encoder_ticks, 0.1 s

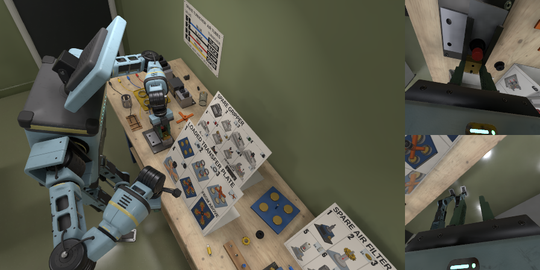R joints 119 79 -98 132 -83 93 53, 325 -347 171, 0 0 -100, 0 -100 0, 31. L joints 86 39 -82 128 71 -81 23, 361 80 81, 13 -25 -96, 91 42 1, 34. Torso joints 493. Base. Camera 399 -783 1170, 11 61 -79, 99 -10 6
3407,2946,928,3545,1107,3110,2648,31,3029,2488,1112,3501,2853,1128,2306,34,493,0,0,2048

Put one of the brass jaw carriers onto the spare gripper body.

3407,2946,928,3545,1107,3109,2648,31,3027,2509,1115,3518,2855,1129,2301,0,493,0,0,2048
